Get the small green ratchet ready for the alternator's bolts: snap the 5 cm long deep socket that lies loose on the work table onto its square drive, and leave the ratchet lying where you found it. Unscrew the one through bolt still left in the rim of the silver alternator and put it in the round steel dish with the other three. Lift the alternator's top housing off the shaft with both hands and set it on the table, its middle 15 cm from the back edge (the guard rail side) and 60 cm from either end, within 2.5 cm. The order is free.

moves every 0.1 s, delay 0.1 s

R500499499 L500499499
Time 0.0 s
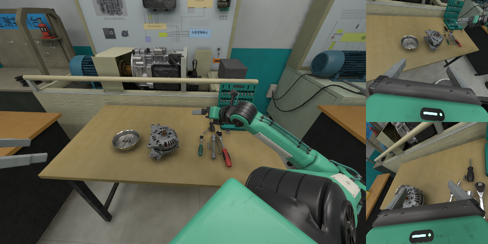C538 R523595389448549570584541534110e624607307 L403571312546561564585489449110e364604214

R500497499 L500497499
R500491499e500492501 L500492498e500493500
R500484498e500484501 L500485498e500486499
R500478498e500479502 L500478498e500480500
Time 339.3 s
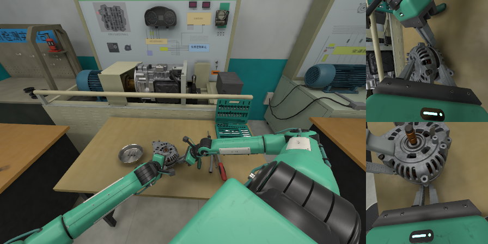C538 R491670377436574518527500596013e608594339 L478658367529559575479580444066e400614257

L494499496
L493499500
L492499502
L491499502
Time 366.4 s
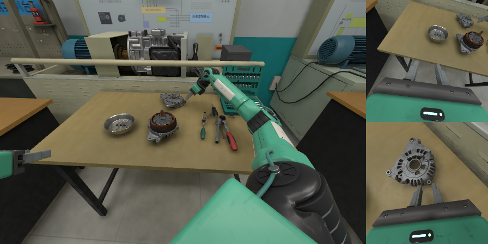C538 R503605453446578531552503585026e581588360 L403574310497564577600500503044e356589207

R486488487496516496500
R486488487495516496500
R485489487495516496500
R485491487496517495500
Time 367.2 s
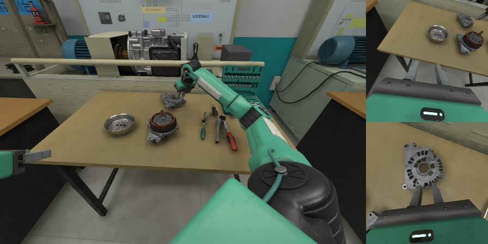C538 R492599442474588539587504549026e571586365 L403574310497564577600500503044e356589207

R492502489496516496500
R492503489496515496500
R494502491497513496500
R496503493497510497500
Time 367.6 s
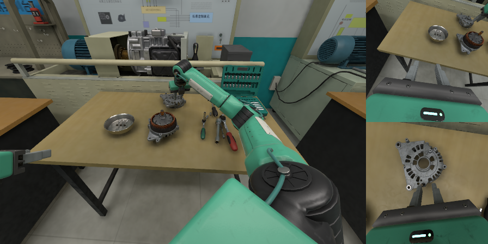C538 R489601439488592538596501528026e565586366 L403574310497564577600500503044e356589207

R497501495
hold
hold
R501498499500501500500
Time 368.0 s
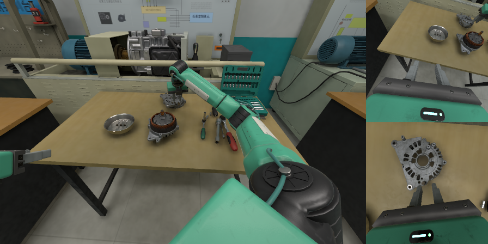C538 R488602437491593537597500524026e563587367 L403574310497564577600500503044e356589207

hold
hold
R495506502
R492513505
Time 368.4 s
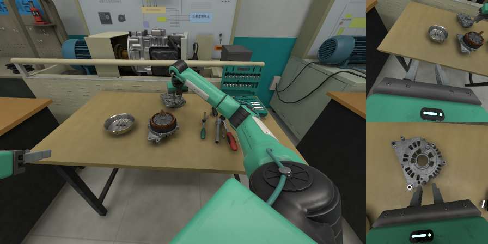C538 R488602438491593537597500523026e563586367 L403574310497564577600500503044e356589207

R494515503
R498511500
hold
hold
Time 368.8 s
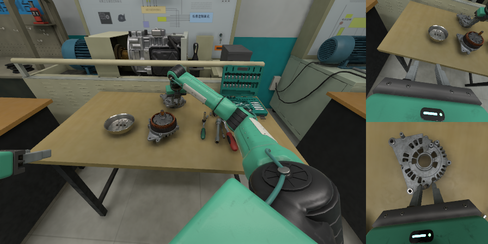C538 R486608439491593537597500523026e561589366 L403574310497564577600500503044e356589207

R500499498500499500497
hold
R500499499500500500497
hold
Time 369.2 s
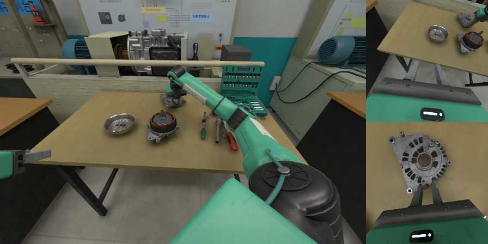C538 R486608439491593536597500524020e561589366 L403574310497564577600500503044e356589207

R500498499500500500497
hold
R500499499501500500497
hold
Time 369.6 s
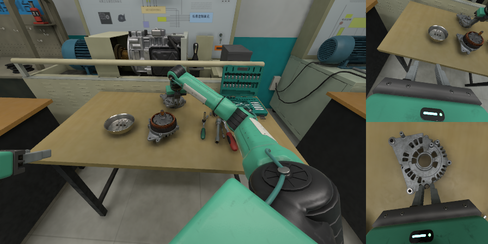C538 R486608439491593536597500524014e561589366 L403574310497564577600500503044e356589207

R500499499500500500497
hold
R500498498500500500497
hold
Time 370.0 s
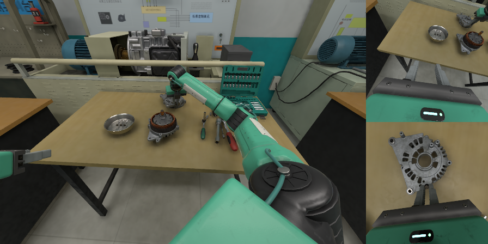C538 R486608439491593537597500524011e561589366 L403574310497564577600500503044e356589207

hold
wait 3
R500496499
R500492499
R500489499
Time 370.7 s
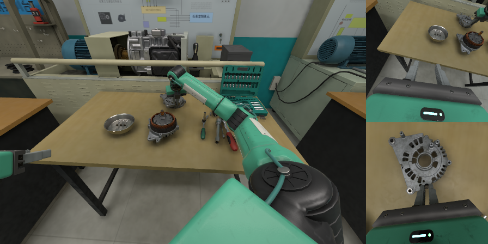C538 R486608439491593537597500524010e561588366 L403574310497564577600500503044e356589207

R500487499
R500485499
R500484499
R500482499
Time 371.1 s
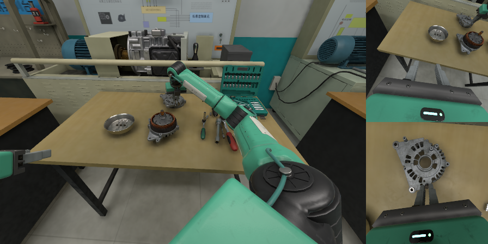C538 R486603439491593537597500524010e560586367 L403574310497564577600500503044e356589207

R500479499
R500480499
R500484499
R500491499
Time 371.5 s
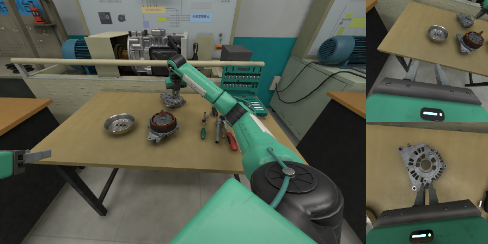C538 R486595439491593537597500524010e559583368 L403574310497564577600500503044e356589207

hold
hold
hold
R500497498 L500497499
R500493498e495497500 L500493499e500494500
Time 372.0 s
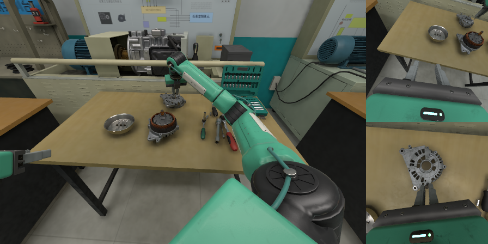C538 R486593439491593537597500524010e558582369 L403574310497564577600500503044e356589207

R500487499e495491500 L500488498e500488500
R500481499e496484500 L500482498e500484500
R500476498e496480501 L500477498e500480502
R500474498e496478501 L501475499e500478503
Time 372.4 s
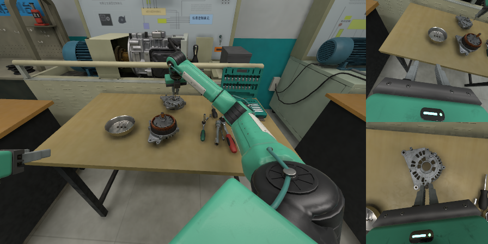C538 R486592439491593537597500524010e558583369 L403573310497564577600500503044e356589207

R500477499e497479501 L501478499e500480501
R500479499e497480500 L500480499e501482500
R500478499e497479500 L500478499e500480500
R500477498e497478500 L500478498e500479500
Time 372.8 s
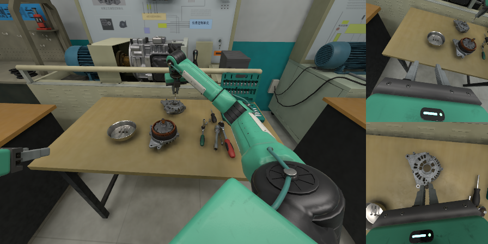C538 R486591439491593537597500524010e557581369 L403572310497564577600500503044e356587208

R500477498e497479500 L500478498e500480500
R500478499e497480500 L500479499e500480500
R500479499e497479500 L500479499e500480500
R500478499e498478500 L500478498e500480500
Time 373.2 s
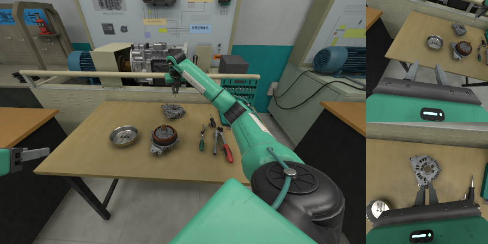C538 R486591439491593537597500524010e557582369 L403572310497564577600500503044e356588208

R500478498e498479500 L500479498e500481500
R500479498e497481500 L500480499e500481500
R500479499e497481500 L500480499e500481500
R500479499e497480500 L500480499e500481501
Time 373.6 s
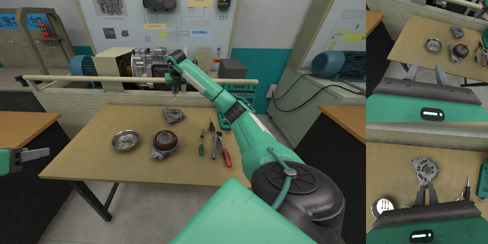C538 R486591439491593537597500524010e558582369 L403572310497564577600500503044e356588208

R501481498e498481500 L500481498e501483500
R501485498e499483499 L500486498e501485498
R500491499e498490500 L501492498e501491497
hold
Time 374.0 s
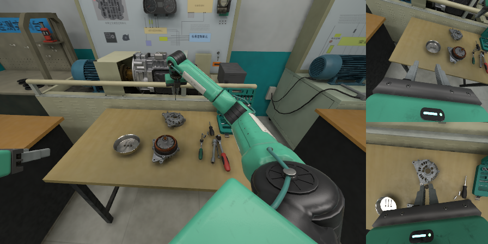C538 R486593439491593537597500524010e558583368 L403574310497564577600500503044e356589207

hold
hold
L500498499
hold
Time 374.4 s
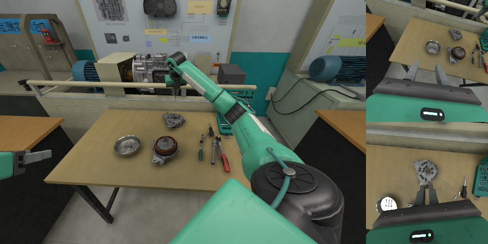C538 R486593439491593537597500524010e558583368 L403574310498564577600500503044e356589207

R495500495501499500500
R484504489503496501500
R472508482505492503500
R462510476507490504500
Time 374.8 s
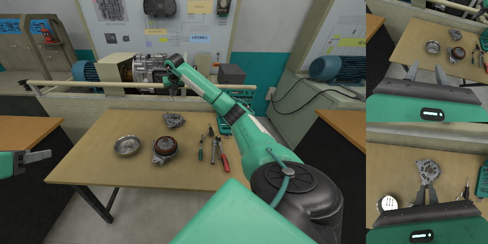C538 R481595436488591539596501528010e558584368 L403574310497564577600500503044e356589207

R457512472509488504500
R455512471509488504500
R455513471508488504500
R456513472508488504500
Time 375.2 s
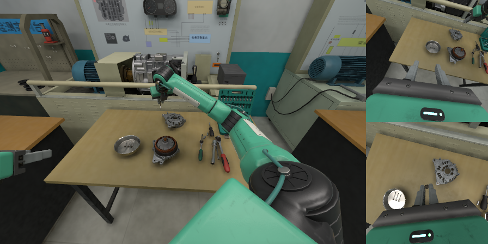C538 R462600425475585547590502544010e556591367 L403574310498564577600500503044e356589207

R458516471508488504500
R459518471507488505500
R462520471506489505500
R467522472506490504500
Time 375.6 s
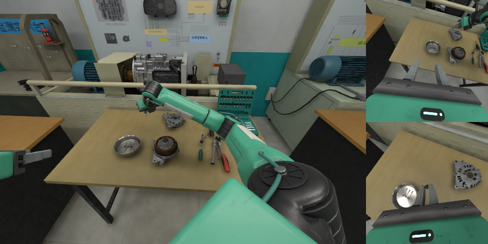C538 R442609411460576550579501561010e550600364 L403574310498564577600500503044e357589207

R470525472506491504500
R473527473505492504500
R476529473504493503500
R478531473503493503500
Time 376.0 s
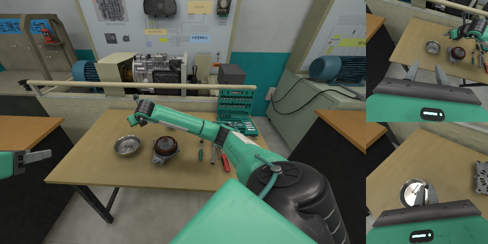C538 R430622399450570551571500570010e547608360 L403574310498564577600500503044e357589207

R478533473503493503500
R479534473503494503500
R481530475503494503500
R485522480502495503500
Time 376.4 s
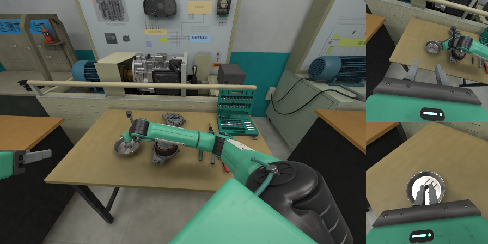C538 R421635389443566549565500576010e544615356 L403574310497564577600500503044e357589207

R491515487501497502500
R497506494
hold
hold
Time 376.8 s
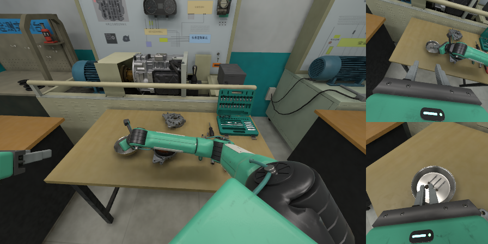C538 R418640384440564547562500579010e543619353 L403574310498564577600500503044e357589207

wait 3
R501499501
hold
hold
R501498499
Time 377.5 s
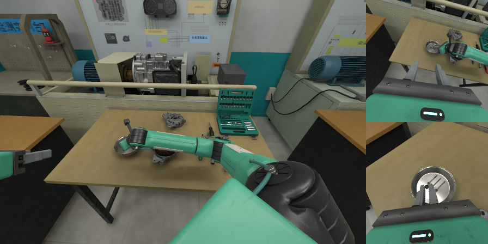C538 R418640385440564547562500579010e543619353 L403574310498564577600500503044e357589207

hold
R500499499
R499504499500498500500
R498509500500496500500
